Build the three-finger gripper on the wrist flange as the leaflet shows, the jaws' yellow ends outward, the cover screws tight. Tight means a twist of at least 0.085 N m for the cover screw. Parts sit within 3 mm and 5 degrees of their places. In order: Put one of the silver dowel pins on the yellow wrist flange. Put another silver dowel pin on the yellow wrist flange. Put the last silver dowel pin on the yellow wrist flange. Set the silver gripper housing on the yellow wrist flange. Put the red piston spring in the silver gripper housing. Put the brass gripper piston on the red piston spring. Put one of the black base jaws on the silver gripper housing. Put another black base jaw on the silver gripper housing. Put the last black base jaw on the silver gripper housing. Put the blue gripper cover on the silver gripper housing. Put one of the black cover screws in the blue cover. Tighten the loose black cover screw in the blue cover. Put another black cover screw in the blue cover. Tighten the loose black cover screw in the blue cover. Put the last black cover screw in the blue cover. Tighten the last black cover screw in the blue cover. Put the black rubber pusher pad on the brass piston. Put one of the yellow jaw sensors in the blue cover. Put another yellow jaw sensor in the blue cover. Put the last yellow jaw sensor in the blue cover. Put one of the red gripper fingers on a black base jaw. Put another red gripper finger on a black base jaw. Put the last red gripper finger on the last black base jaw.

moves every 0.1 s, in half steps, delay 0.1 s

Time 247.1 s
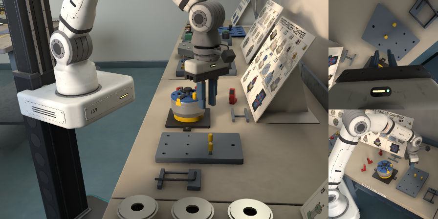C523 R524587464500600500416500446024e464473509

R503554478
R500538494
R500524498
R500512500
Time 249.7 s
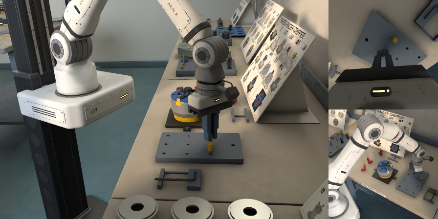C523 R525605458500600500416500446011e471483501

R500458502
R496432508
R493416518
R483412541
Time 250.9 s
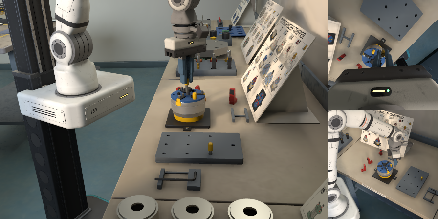C523 R512575489501600499416500446011e445460528

R463510587
R474526561
R485538534
R494536514
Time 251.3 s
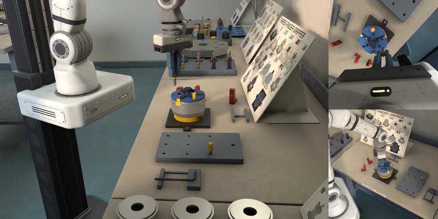C523 R504577509501600499416500446011e438457536

R498528504
R500514500
hold
R500500500
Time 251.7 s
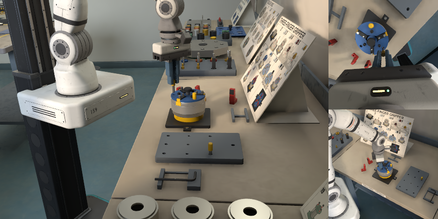C523 R503583511500600500416500446011e441458535

hold
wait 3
R500504500
R500508500498500500500
R500510500
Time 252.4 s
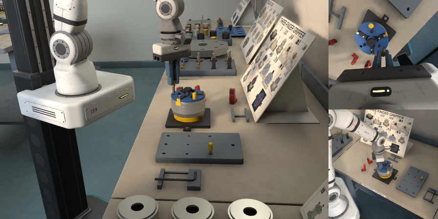C523 R503583511500600500416500446011e441458535

R500512500
R500516500
R500520500
R500520500
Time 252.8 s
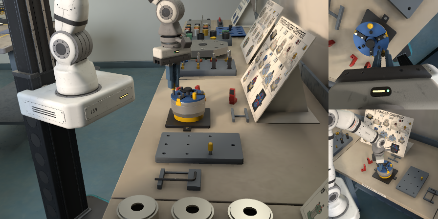C523 R503587511500600499416500446011e443459534

R500520500
R500516500
R500510500
hold
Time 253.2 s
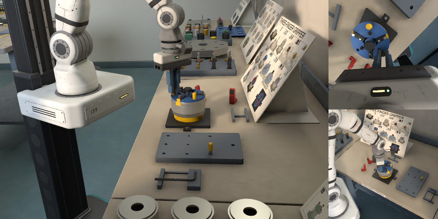C523 R503591511500600499416500446011e447460533

R500502500
hold
hold
R500502500500500500510
R500502500500500500508
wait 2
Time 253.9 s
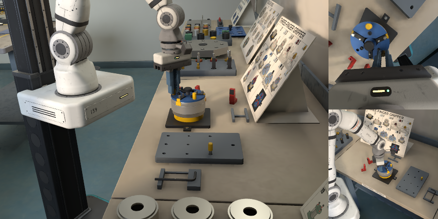C523 R503591511500600499416500446013e447460533

hold
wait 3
R500494500
R500484500
R500474500
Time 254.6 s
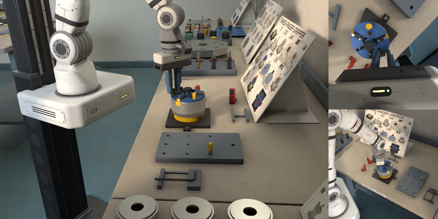C523 R503590511500600499416500446019e447460533

R500466498500500500505
R504462486
R511462468
R520474439
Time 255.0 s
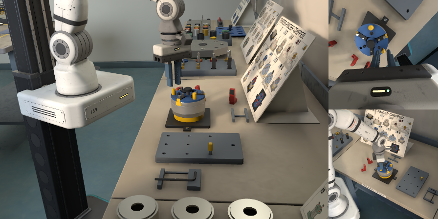C523 R503584510501600499416500446019e442458534

R527486415
R531496401
R533498399
R533502401500500500500
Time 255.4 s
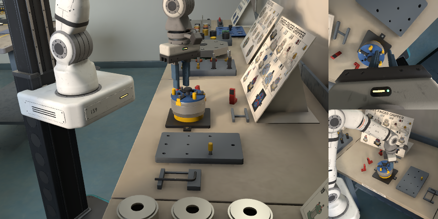C523 R509580491500600499416500446024e446460528

R533506401
R531510401
R531514401
R531520401
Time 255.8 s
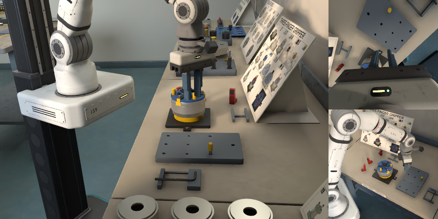C523 R516582470500600500416500446024e455466517

R531528405500500500500
R527542413
R524552425
R516558447
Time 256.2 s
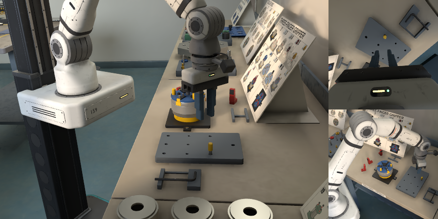C523 R522589451500600501416500446024e463476504

R511554472
R504540488
R500524496
R500512500
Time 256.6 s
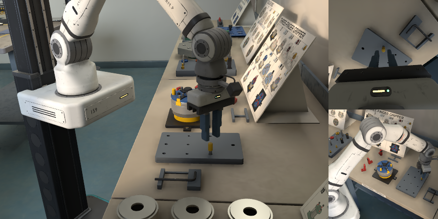C523 R524599445500600500416500446024e469484496

hold
hold
hold
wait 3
R498514500
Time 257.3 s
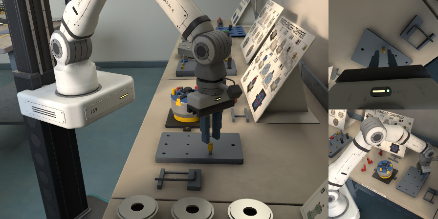C523 R524600445500600500416500446024e469484496

R498526500
R498528500
R500520500
R500510500
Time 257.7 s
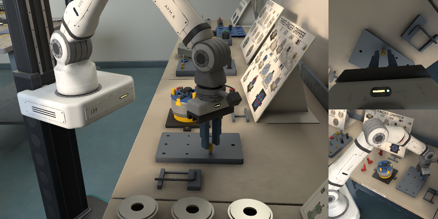C523 R524605445500600500416500446024e470486495

hold
hold
R500500500500500500476
hold
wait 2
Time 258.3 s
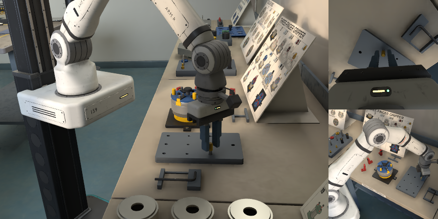C523 R524606445500600500416500446021e471487494

hold
hold
hold
hold
R498480500
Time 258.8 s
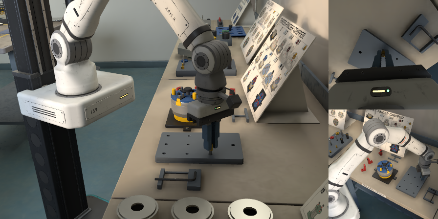C523 R524606445500600500416500446011e471487494

R498458502
R498436510
R499426520
R499422542
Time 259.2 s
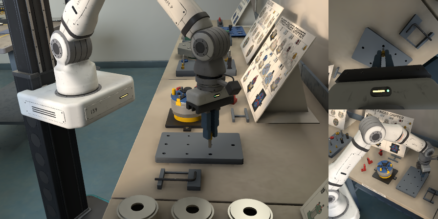C523 R524596446500600500416500446011e468483497

R498426564
R497438582
R495450590
R495464596
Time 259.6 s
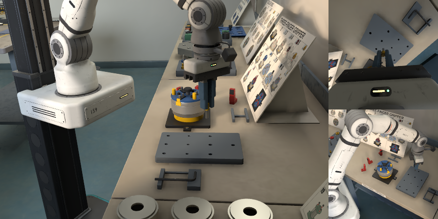C523 R523582460500600499416500446011e462473508

R497472602
R497480604
R495486604
R495490604
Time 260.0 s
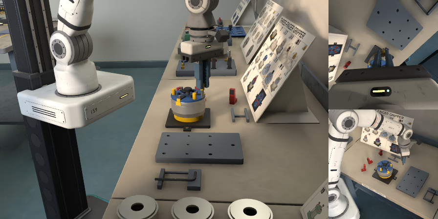C523 R523576479500600499416500446011e456466520

R495492604
R497496604
R497500602
R497506592
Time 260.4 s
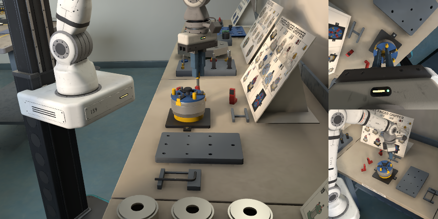C523 R522575501500600499416500446011e451462530

R496514578
R498526552
R499536528
R500532510
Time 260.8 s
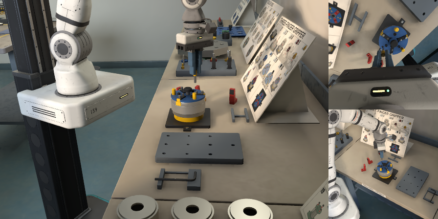C523 R521578517500600500416500446011e450461536

R500524502
hold
R500504500
hold
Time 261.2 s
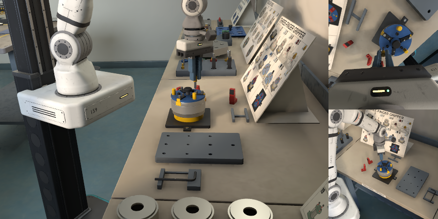C523 R521583519500600500416500446011e453462535

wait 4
R500502500
R500506498
R500510498
R500512500500500498500
R500516502
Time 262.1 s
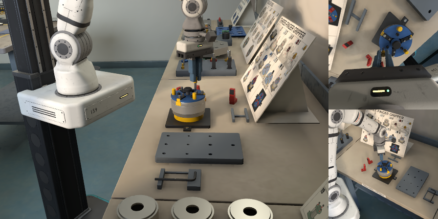C523 R521584518500600500416500446011e454462535

R498520500
R500522500
R500520500
R500516500
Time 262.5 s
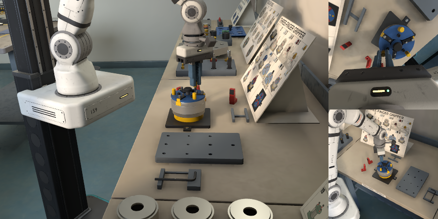C523 R521588519501600500416501446011e456463534

R500510500
R500506500
hold
hold
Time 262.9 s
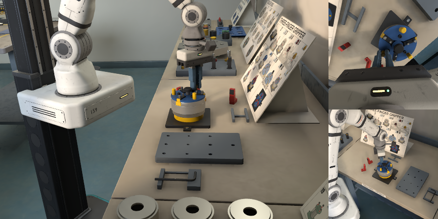C523 R521591519501600500416501446011e458464534

R500500500500500500510
R500500500500500500508
hold
hold
hold
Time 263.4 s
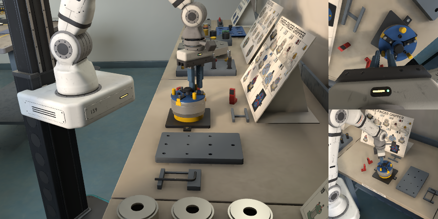C523 R521591519501600500416501446020e458464534

hold
hold
R498500500
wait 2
R500500500
R500496500
R500488500
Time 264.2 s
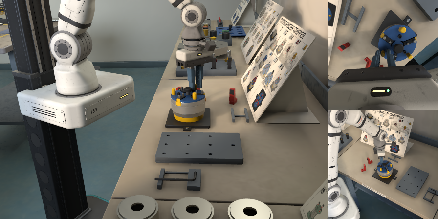C523 R521591519501600500416501446019e458464534

R500478500
R500470500
R502466508500496500511
R503464522500488500500
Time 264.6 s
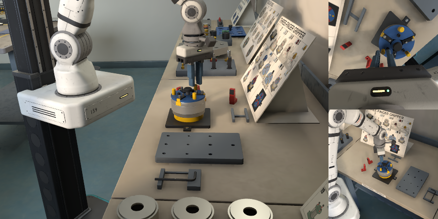C523 R521587519501600500416501446019e455463535

R505472534500484502500
R505486542500484502500
R510500556500480500500
R512508578500472500500
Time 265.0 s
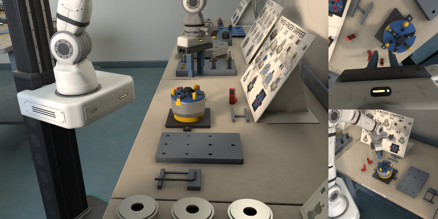C523 R522581525500600500422500438030e452461538

R515520592500466500500
R515538592500462500500
R512552574500464500500
R508558550502470500500
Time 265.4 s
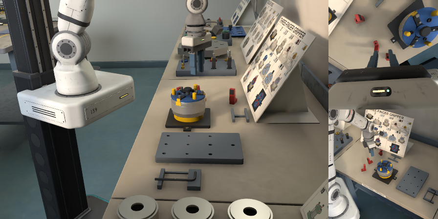C523 R524584540500600499435500424030e456463544

R503552526502480500500
R500536508502488500500
R500520502500494500500
hold
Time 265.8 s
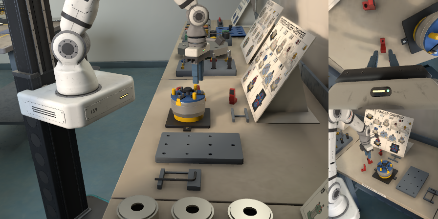C523 R526595549500600500451500413030e464467546

R500502500
hold
hold
R500500500
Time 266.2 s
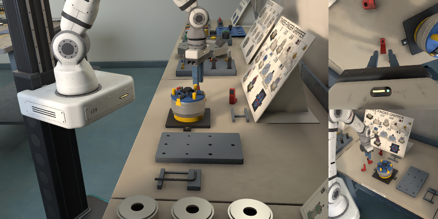C523 R526597549500600500453500412030e465467546

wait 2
R500510500500498500500
R500520500
R500526500502498500500
R500528500
